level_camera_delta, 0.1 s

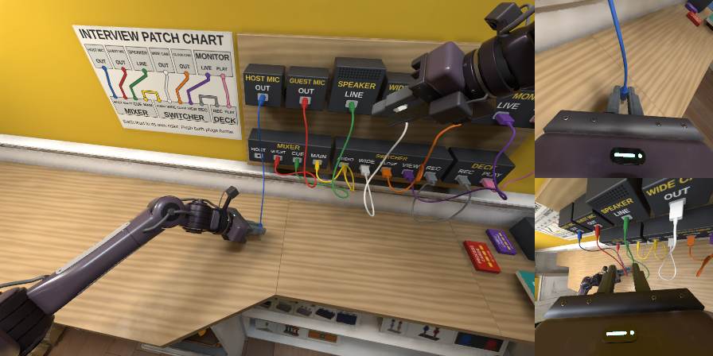R 206 196 359, -44 71 55, 86 52 2, 30. L -24 598 395, 72 64 26, 51 -24 -82, 12. Base. Head -2 44. Camera 660, 0 70 72, 100 0 0

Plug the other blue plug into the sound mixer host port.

R500500500 L497494506514506502488
